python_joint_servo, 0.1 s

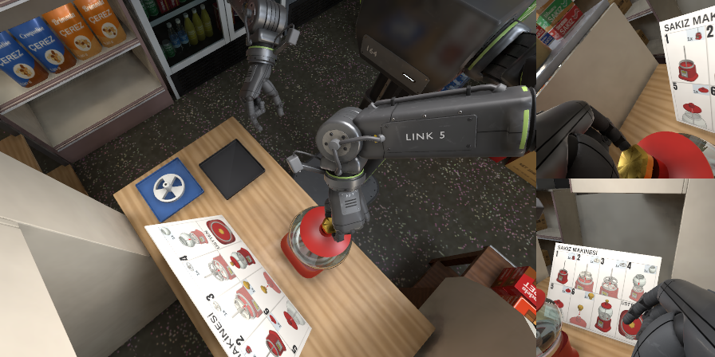R joints 70 59 -65 133 60 -57 90, 457 -73 1194, -2 65 -76, 100 3 0, 33, tips 13 8 105, 13 71 106, 5 37 63, -9 34 56, -18 33 50. L joints 132 22 -137 108 93 -81 135, 512 188 1167, 0 0 -100, -43 -90 0, 18, tips 12 -18 104, 13 -59 105, 5 -38 53, -9 -35 47, -18 -35 43. Torso joints 852. Base. Camera 682 199 1667, -25 -31 -92, -77 64 -1
right.servo_j([1.215, 1.035, -1.133, 2.330, 1.039, -0.994, 1.564])
right.gripper.move(0.033)
right.move_thumb(0.013, 0.008, 0.105)
right.move_index(0.013, 0.071, 0.106)
right.move_middle(0.005, 0.037, 0.063)
right.move_ring(-0.009, 0.034, 0.056)
right.move_little(-0.018, 0.033, 0.050)
left.servo_j([2.297, 0.392, -2.393, 1.880, 1.628, -1.409, 2.354])
left.gripper.move(0.018)
left.move_thumb(0.012, -0.018, 0.104)
left.move_index(0.013, -0.059, 0.105)
left.move_middle(0.005, -0.038, 0.053)
left.move_ring(-0.009, -0.035, 0.047)
left.move_little(-0.018, -0.035, 0.043)
torso.move(0.852)
base.move(0.000, 0.000, 0.000)

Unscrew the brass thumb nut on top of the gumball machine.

right.servo_j([1.212, 1.036, -1.134, 2.330, 1.035, -0.992, 1.564])
right.gripper.move(0.034)
right.move_thumb(0.013, 0.007, 0.105)
right.move_little(-0.018, 0.033, 0.049)
left.servo_j([2.310, 0.400, -2.407, 1.900, 1.604, -1.378, 2.321])
left.gripper.move(0.002)
left.move_thumb(0.016, -0.032, 0.101)
left.move_index(0.014, -0.045, 0.102)
torso.move(0.853)
